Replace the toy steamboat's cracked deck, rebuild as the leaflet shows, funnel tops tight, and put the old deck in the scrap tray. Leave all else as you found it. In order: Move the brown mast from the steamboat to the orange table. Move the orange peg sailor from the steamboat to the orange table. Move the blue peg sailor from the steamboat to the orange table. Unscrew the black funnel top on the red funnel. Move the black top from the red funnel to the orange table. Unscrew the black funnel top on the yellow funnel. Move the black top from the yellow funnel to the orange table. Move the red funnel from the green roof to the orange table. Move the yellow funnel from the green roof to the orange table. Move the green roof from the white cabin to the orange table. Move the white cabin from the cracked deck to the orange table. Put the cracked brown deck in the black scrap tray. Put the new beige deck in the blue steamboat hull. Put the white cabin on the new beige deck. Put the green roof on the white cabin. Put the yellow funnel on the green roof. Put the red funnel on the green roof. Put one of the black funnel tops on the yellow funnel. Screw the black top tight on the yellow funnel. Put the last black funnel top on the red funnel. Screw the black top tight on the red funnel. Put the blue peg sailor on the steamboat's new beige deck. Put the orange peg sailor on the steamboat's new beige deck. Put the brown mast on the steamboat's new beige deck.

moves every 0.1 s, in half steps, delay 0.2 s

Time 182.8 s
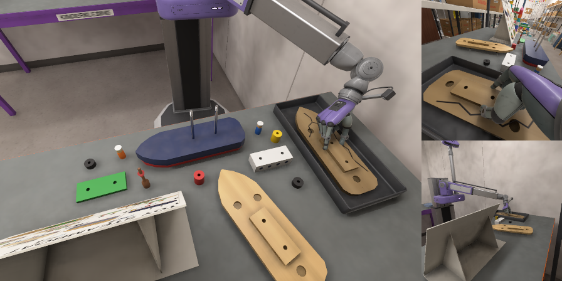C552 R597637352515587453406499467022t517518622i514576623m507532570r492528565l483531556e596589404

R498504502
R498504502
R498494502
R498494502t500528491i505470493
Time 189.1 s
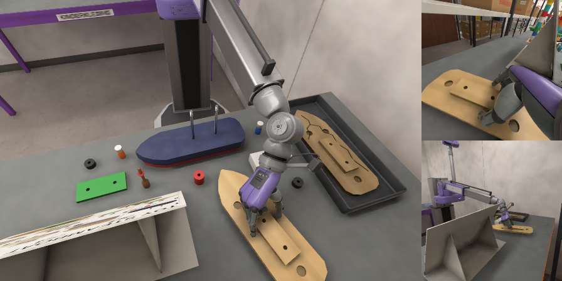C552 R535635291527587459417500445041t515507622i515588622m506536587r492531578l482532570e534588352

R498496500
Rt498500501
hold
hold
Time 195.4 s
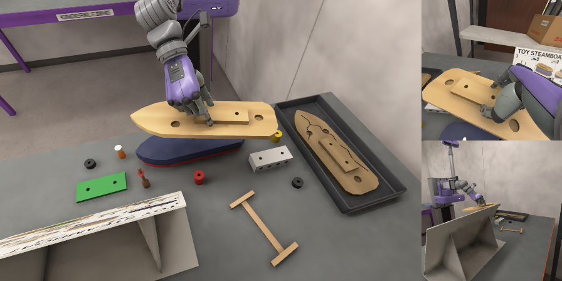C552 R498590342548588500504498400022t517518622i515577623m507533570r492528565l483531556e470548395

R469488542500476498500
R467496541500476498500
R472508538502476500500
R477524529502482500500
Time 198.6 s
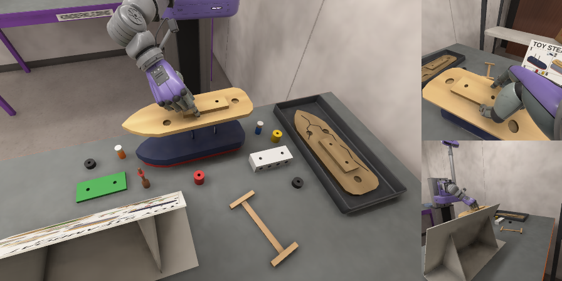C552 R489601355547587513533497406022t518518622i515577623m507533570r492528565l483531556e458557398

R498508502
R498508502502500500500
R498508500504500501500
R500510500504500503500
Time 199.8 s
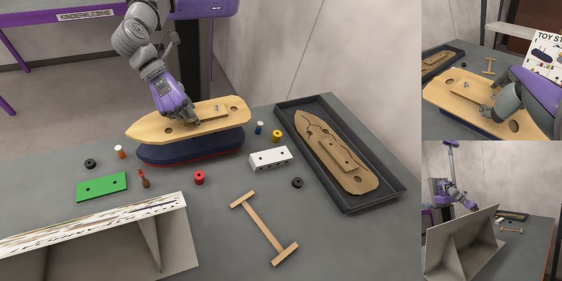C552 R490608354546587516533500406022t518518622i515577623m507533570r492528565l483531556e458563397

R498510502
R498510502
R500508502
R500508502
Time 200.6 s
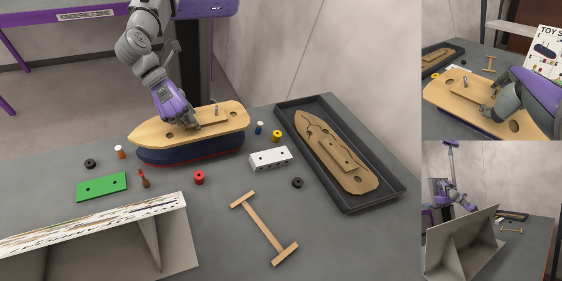C552 R490613354546588516533500406022t518518622i515577623m507533570r492528565l483531556e458567396

R500510502
R500508502
R500508502
R498508502t501530490
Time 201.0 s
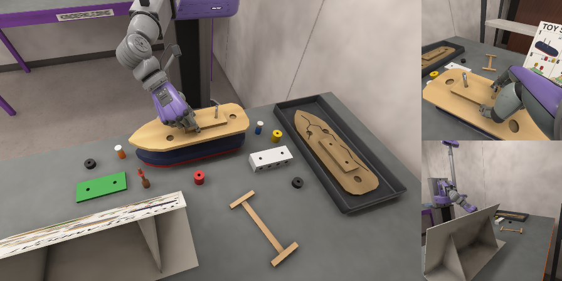C552 R490615354546587516533500406022t518518622i515577623m507533570r492528565l483531556e458569396

R498508502
R500508502
R500510502
R500510502
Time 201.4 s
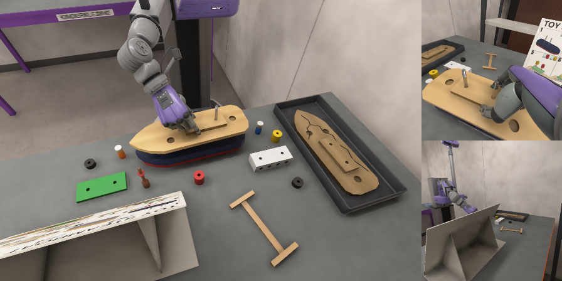C552 R490618354546587516533500406021t517518622i515577623m507533570r492528565l483531556e458571396

R498508502
R498508502
R498508502
R500508502
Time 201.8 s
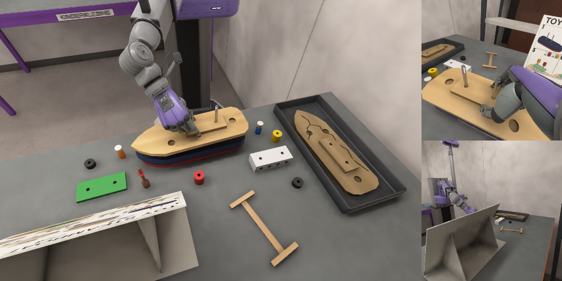C552 R490620354546587516533500405021t517518622i515577623m507533570r492528565l483531556e458573396

R500510502
R500510502
R498510502
R498508500
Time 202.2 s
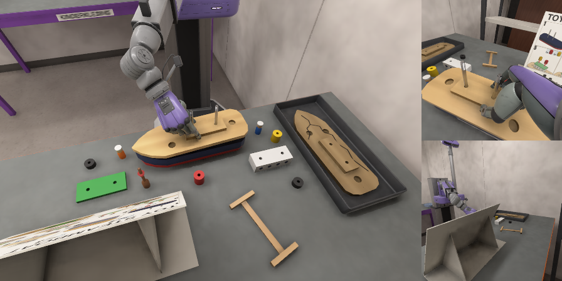C552 R490623355546587516533500405021t517518622i515577623m507533570r492528565l483531556e458575396

R498508500
R500508502
R500508502
R500508502
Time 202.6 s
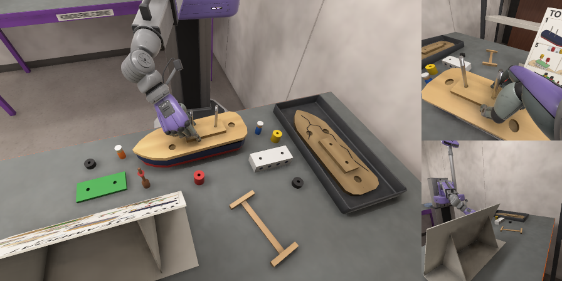C552 R490625354546587516533500406021t517518622i515577623m507533570r492528565l483531556e458577396

R500506502
R498504502
R500496502
hold
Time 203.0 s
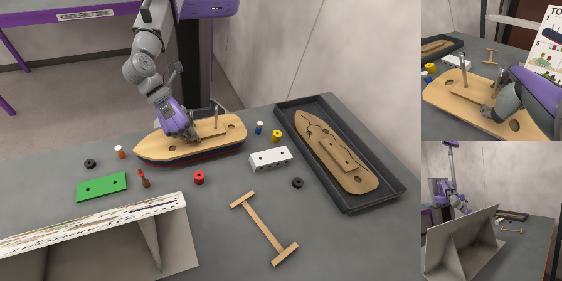C552 R490627354546587516533500405021t517519622i515577623m507533570r492528565l483531556e458578396

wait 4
Rt501516496i501484498r500500499
Rt500499500i500501500r500499500
Rr499500500
R498494500r500500499
Rt501500500i501500500r500500499
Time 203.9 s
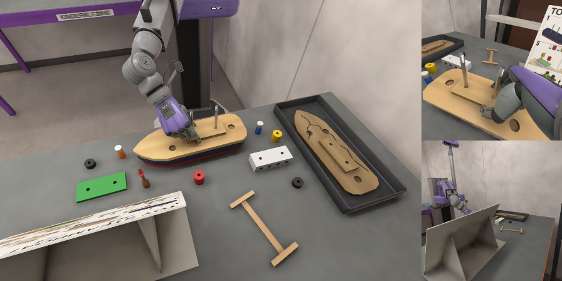C552 R490626355546588516533500406024t517517622i515579623m507533570r492528565l483531556e458578396

R500494502t500499500i500501500
R500496502t500496500i500505500m500500501r500500501l500500501
Rt499492500i500509500m500501508r500500503l500500506
Rt499491500i500509499m500501511r499502507l500499507
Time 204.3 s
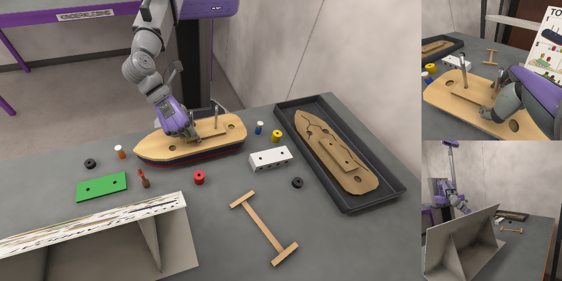C552 R490626355546587516533500406027t517515622i515581623m507533570r492528565l483531556e458577396

Rt498494500i500504500m500502511r499502507l499501509
Rm499503508r499501505l500501505
R500488502m499502506r500501503l500501503
R500470502r500501503l500501502
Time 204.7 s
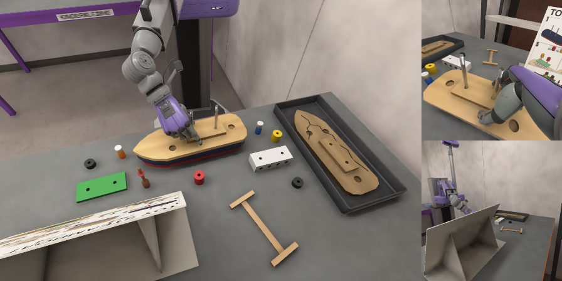C552 R490626354546587516533500406039t515507622i515588622m507535582r491530573l482531565e458577396

R500452502m500501502r500501503l500501502
R498438500m500501501r500501503l500501502
R500432502l500501504
R500430502m500500501
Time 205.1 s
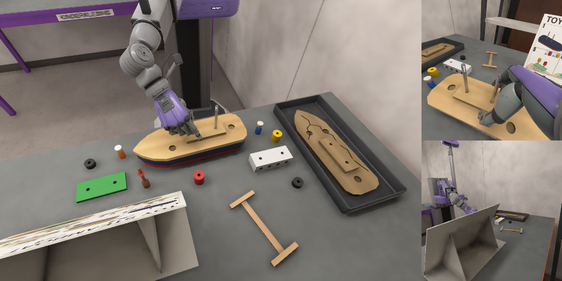C552 R490617355546588516533500405041t515507622i515588622m506536586r492531577l482532567e458571396

R500430502
R500430500
R510432500500500502500
R531430495497500508500l500500501
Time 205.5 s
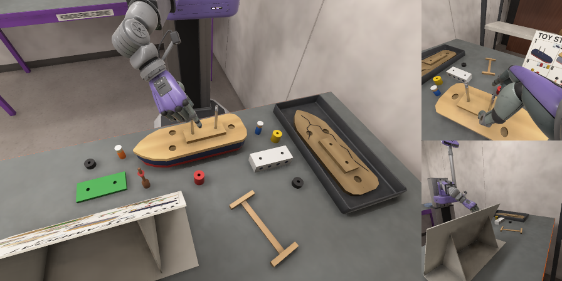C552 R490604355545588516533500405041t515507622i515588622m506536587r492531578l482532570e458559397

R560448490494500513500
R592478482493502521500
R611510479492504525500
R617526476490504527500
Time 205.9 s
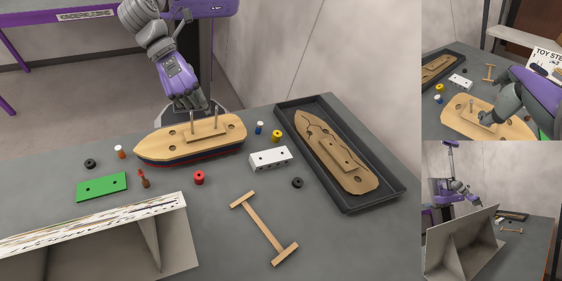C552 R500594352537592513532500405041t515507622i515588622m506536587r492531578l482532570e470549396

R613538478490502525500
R611546479490502525500
R606552481490502525500
R604560480490502525500
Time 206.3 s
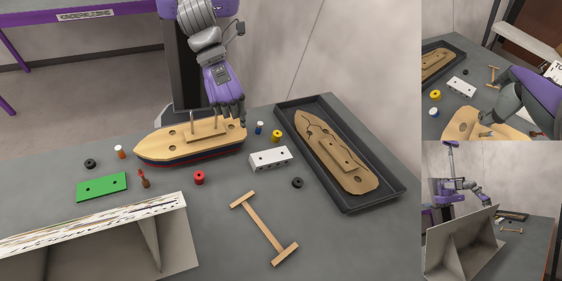C552 R522601347520598507530501405041t515507622i515588622m506536587r492531578l482532570e496552394

R594570481490502523500
R584582483493502519500
R565588488494502515500
R542588493496502510500
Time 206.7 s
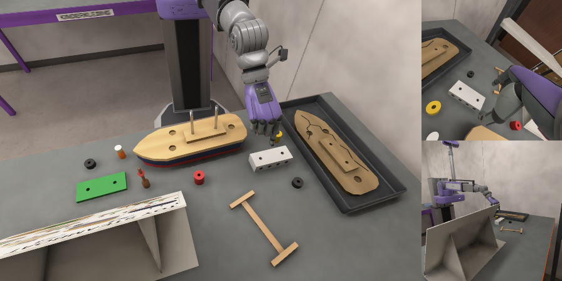C552 R541615343505600502529500404041t515507622i515588622m506536587r492531578l482532570e519562391

R521574497
R506550499498500502500
R500524502
hold
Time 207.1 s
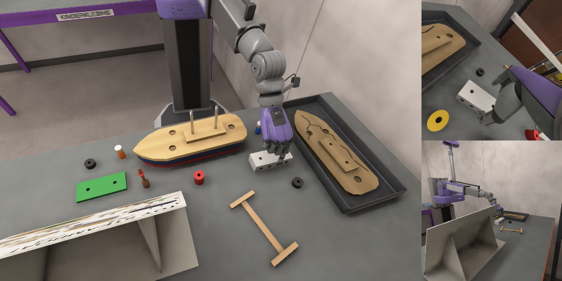C552 R547630341500600500528500404041t515507622i515588622m506536587r492531578l482532570e526575389

R498500502
hold
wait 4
R496496501
hold
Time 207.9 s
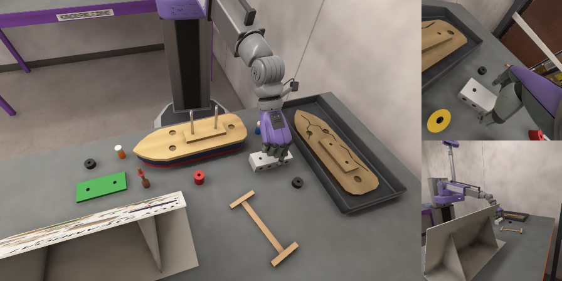C552 R547632341500600499528500404041t515507622i515588622m506536587r492531578l482532570e526576390

hold
R498498500
hold
hold
Ri500501500
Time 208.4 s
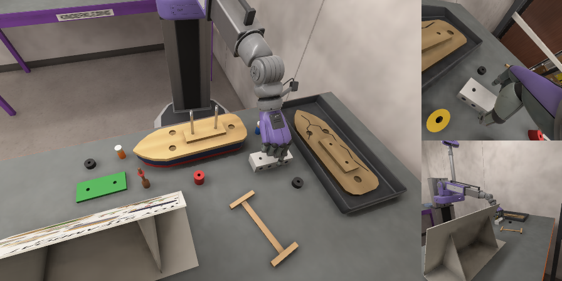C552 R547632341500600499528500404041t515507622i515588622m506536587r492531578l482532570e526576390

Rt500496501i501505500m499506511r499501505l500501502
Rt500490501i502510498m498523527r498510524l498505514
Rt500486500i504513497m498552535r496539542l494524531
Rt500487499i504511497m499560525r495563537l490552531
Ri504506498m500546510r495561519l491559516
Rm500525500r501534503l494544501
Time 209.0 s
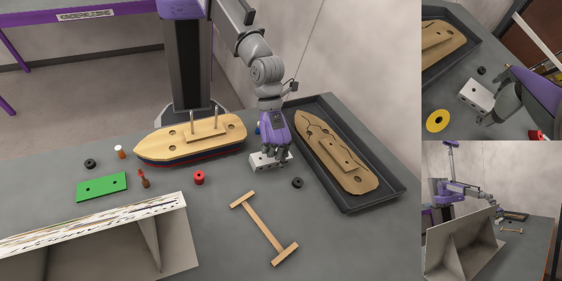C552 R547632341500600499528500404073t515496623i518599620m504569619r488551612l479544593e526576390

Ri501501500r502517496l500522494
Rr502508497
R498502502t500504500i500497501m500495500r500503498l501499500
R498508502t500507500i500494502m500491500r500496499l500495503
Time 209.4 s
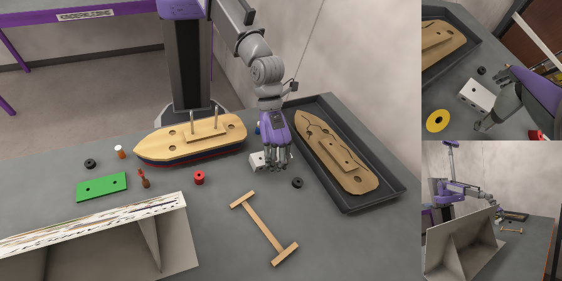C552 R547632341500600499528500404093t515490622i521604619m504605623r488601621l472597601e526576390

R498514502t500510500i500491503m500488500r500491500l500492503
R498516502t500511500i500492502m500489500r500490500
R498518502i500492502m500495500r500496500l500499501
R498518502i500497501m500496500r500496500l500502499
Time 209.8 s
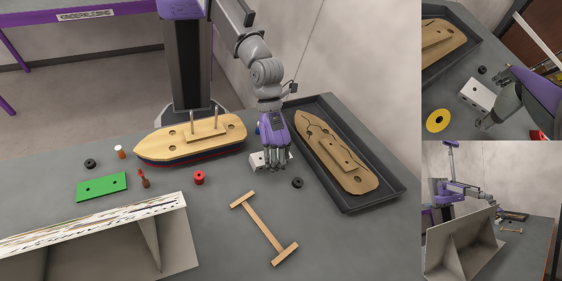C552 R547634341500600499528500404083t515498622i521597621m504595623r488597620l472592603e526578390

R498512500t500503500i500497501r500496500
R498504500t500501500i500496501m500499500l500498501
Rt500510500i500491501m500497500
R498498502502500500500t500501500i500499500m500499500l500498501
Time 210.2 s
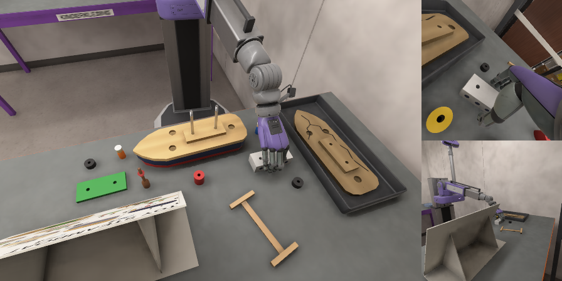C552 R547637341500600499528500404070t515505622i521591622m504590623r488591620l472593603e526581389

Rt500507500i500497500m500497500l500499500
R498498502t500496500i500504500m500501500
Rt500498500i500498500m500498500r500499500l500499500
Rt500501500i500495500m500495500r500496500l500501500
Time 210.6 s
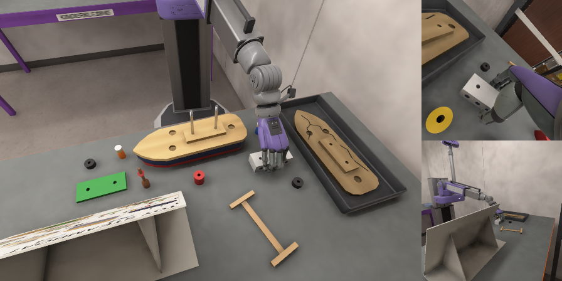C552 R547637341499600500528501404062t515510622i521586623m504588623r488590620l472590604e526581389

R498500502i500495500m500495500l500502500
Rt500504500i500495500m500495500r500496500l500501500
Rt500503500i500495500m500495500r500496500l500498501
Ri500495500m500495500r500496500l500496501
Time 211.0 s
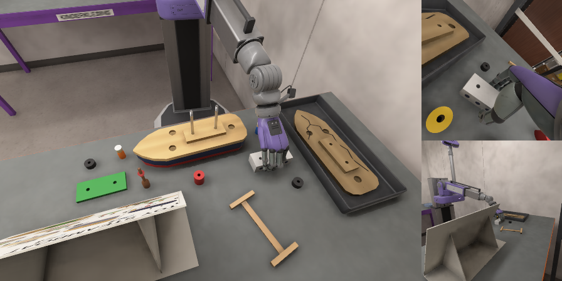C552 R547638341499600500528501404058t515510622i521582623m504583623r488586620l472591604e526581389

Rt500502500i500495500m500495500r500495500l500496501
Rt500502500i500501500m500495500r500495500l500497501
Rt500502500i500501500m500495500r500495500l500501500
Rt500503500m500495500r500495500l500501500
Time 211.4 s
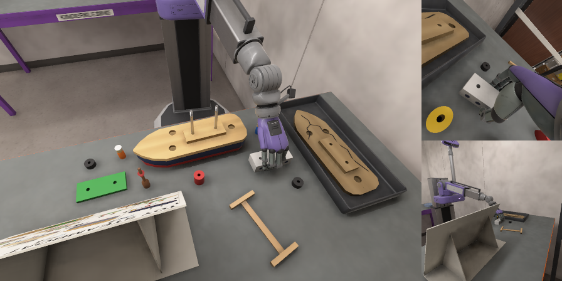C552 R547638341499600500528501404049t515513622i521577623m504578623r488581620l472587605e526581389

Rt500503500m500501500r500495500l501498501
Rt500503499i500498500m500498499r500494500l501495501
Rt500511498i500493500m500496499l501492502
Rt501519496i500489499m500493498r500497499l500491502
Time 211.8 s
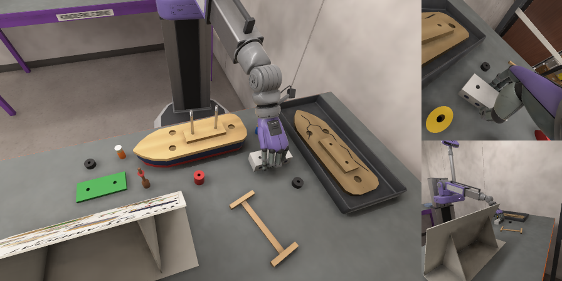C552 R547638341499600500528501404048t515515622i521579623m504576623r488575620l472586605e526581389

Rt501521496i500490499r500496499l500490502
Rt501522495i500489499m500491499l500492501
R498486502l500494500
R496466501
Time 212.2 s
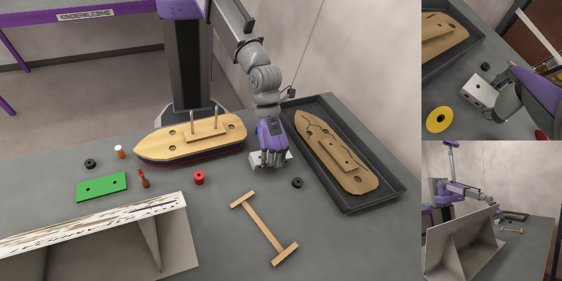C552 R547638341499600500528501404043t516517622i521575623m504575623r487574619l472575608e526581389

R487438504m501491498
R472412508
R455398513498500500500
R442398519
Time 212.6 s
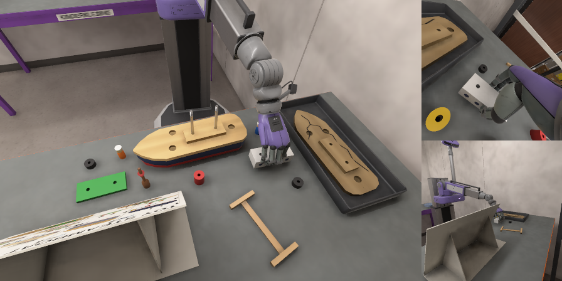C552 R546630341499600500528501404043t516517622i521575623m504574624r487574619l472571607e524572390

R429404523
R421410524500498502500
R415416525
R411420526498498502500t499521494
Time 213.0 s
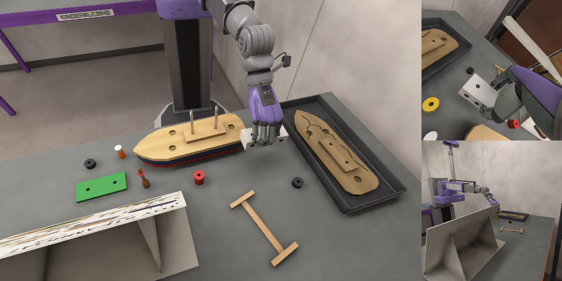C552 R534610345500600499528499404043t516517622i521575623m504574624r487574619l472571607e513556396

R408426528
R404430529
R400440528500498502500
R396454530
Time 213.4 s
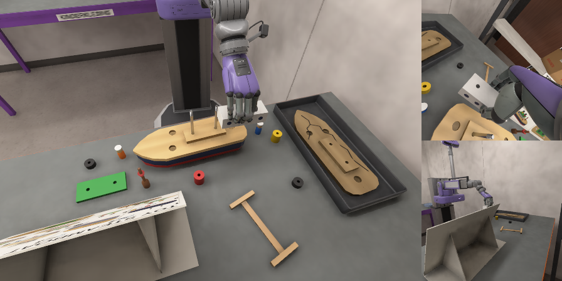C552 R517595350499600498529498404043t516517622i521575623m504574624r487574619l472571607e498544402

R411482526
R443516517500500502500
R472536508
R489534502
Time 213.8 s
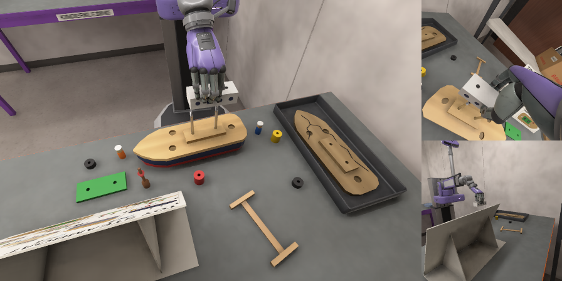C552 R498588356498600497531498405043t516517622i521575623m504574624r487574619l472571607e484541408

R496520501
hold
hold
hold
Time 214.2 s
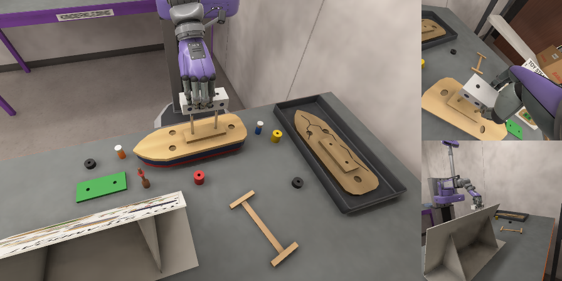C552 R496594356497600497531498405043t516517622i521575623m504574624r487574619l472571607e483545408

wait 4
R500498502498498500500
R500500500498494498500
R500502500498492498500
R500506500t499521495m500491497
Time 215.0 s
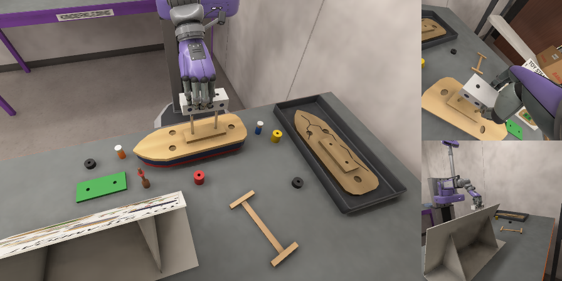C552 R496594356498600497532498405043t516517622i521575623m504574624r487574619l472571607e483545408

R500508502
R500508502
R500508502
R500510502
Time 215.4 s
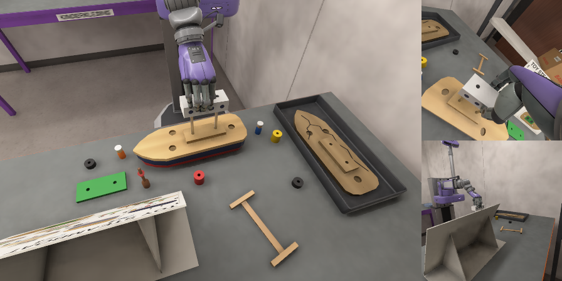C552 R497596356498600496534497406043t516517622i521575623m504574623r487574619l472571607e483547408

R500510502
R498510502
R498510502
R498510502
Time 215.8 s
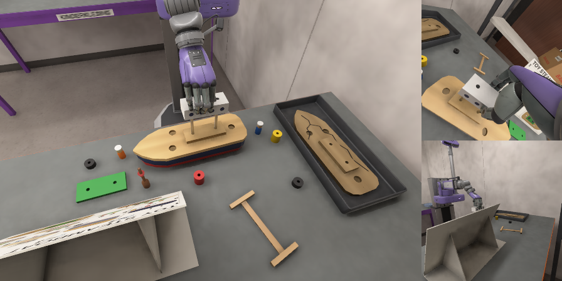C552 R497599356498600496534497406043t516517622i521575623m504574623r487574619l472571607e483549408

R500508502
R498508500502500498500
R498508500
R496510497505500497500
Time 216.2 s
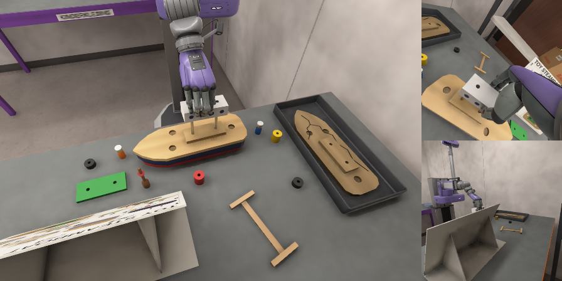C552 R497601356499600497534497406043t515517622i521575623m504574623r487574619l472571607e482551408

R498506500507500497500
R498502500
hold
R498498502
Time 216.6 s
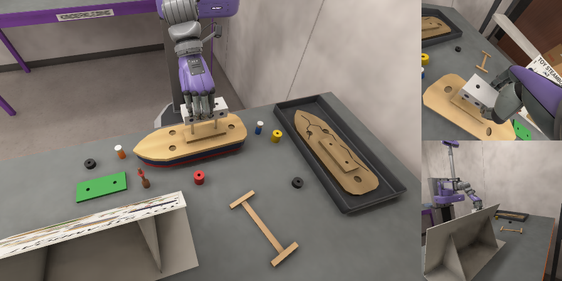C552 R497603356500600500534500406043t515517622i521575623m504574623r487574619l472571607e482552406

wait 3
R498514502
R500530502
R500542500
R500546500
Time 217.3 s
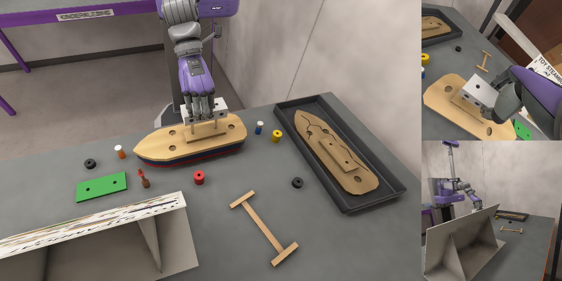C552 R496605356500600500534500406043t515517622i521575623m504574623r487574619l472571607e482554406

R498548502
R498546502
R498536500
R500524502
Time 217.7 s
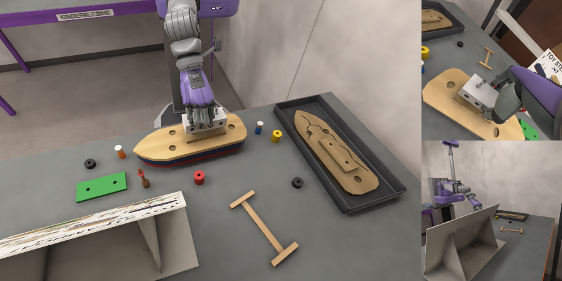C552 R497614356500600500534500406043t515517622i521575623m504574623r487574619l472571607e482562406

R500510502
hold
hold
hold
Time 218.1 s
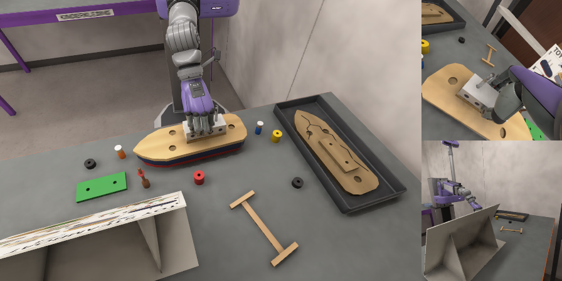C552 R497619356500600500534500406043t515517622i521575623m504574623r487574619l472571607e482565406

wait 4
R500500502t499511498i499495499m500495499r501498500
R500502502t500499500i500499500m500499500r500499500
Ri500501500m500501500r500501500l500501500
hold
Rt500499500i500501500m500501500r500501500l500502500
Ri500501500m500501500r500502500l500502500
Rt500495500i500505500m500505500r500505500l501504500
Rt500493500i500509500m500509500r500509500l501508499
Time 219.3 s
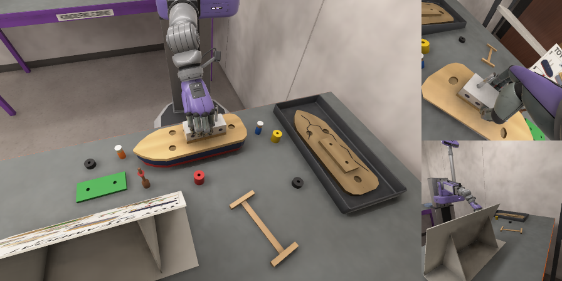C552 R497619356500600500534500406047t515514622i521577623m504576623r487575620l472573607e482565406

R498498500t500491500i500511500m500511500r500511500l500513498
Ri500509499m500509499r500510500l500513497
Rt500497500i500504499l499510497
R500490502t500501500
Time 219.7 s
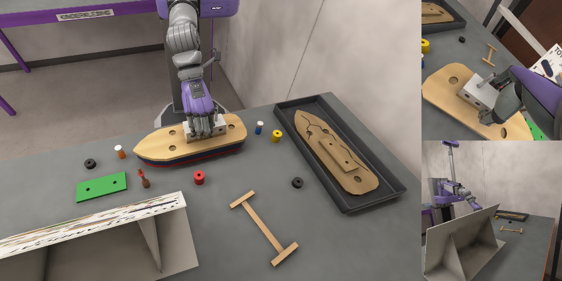C552 R497619356500600500534500406067t515506622i521588623m504587623r487587620l473585606e482565405

R500472502t500501500
R498454502
R498440500
R498434502
